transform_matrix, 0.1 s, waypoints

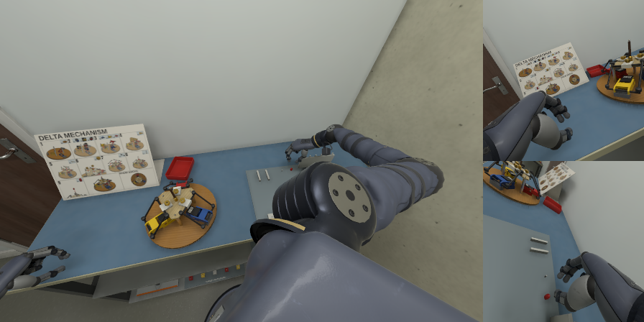R 203 -681 89, 8 3 -100, 98 20 9, 20, tips 15 30 124, 24 64 125, 6 65 126, -10 40 66, -21 39 60. L 611 144 101, -1 -47 -88, -68 65 -34, 16, tips 15 -31 124, 24 -62 125, 6 -63 125, -10 -40 66, -21 -39 59. Base. Head -55 46. Camera 96 -67 662, 40 -57 -72, -82 -57 0
right matrix: -0.205 0.975 0.085 0.203 0.979 0.203 0.030 -0.681 0.012 0.089 -0.996 0.089; gripper: 0.020; thumb: 0.015 0.030 0.124; index: 0.024 0.064 0.125; middle: 0.006 0.065 0.126; ring: -0.010 0.040 0.066; little: -0.021 0.039 0.060
left matrix: -0.732 -0.681 -0.006 0.611 -0.600 0.649 -0.468 0.144 0.323 -0.339 -0.884 0.101; gripper: 0.016; thumb: 0.015 -0.031 0.124; index: 0.024 -0.062 0.125; middle: 0.006 -0.063 0.125; ring: -0.010 -0.040 0.066; little: -0.021 -0.039 0.059
base: 0.000 0.000 0.000
head: -0.968 0.798

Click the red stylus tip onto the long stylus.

right matrix: -0.289 0.953 0.087 0.196 0.957 0.288 0.030 -0.687 0.004 0.092 -0.996 0.056; index: 0.024 0.065 0.126; middle: 0.006 0.064 0.126; ring: -0.010 0.040 0.067
left matrix: -0.732 -0.681 0.002 0.611 -0.603 0.647 -0.467 0.144 0.317 -0.343 -0.884 0.101; gripper: 0.017; thumb: 0.015 -0.030 0.125; index: 0.024 -0.063 0.125; middle: 0.007 -0.063 0.126; little: -0.021 -0.038 0.059
head: -0.960 0.799
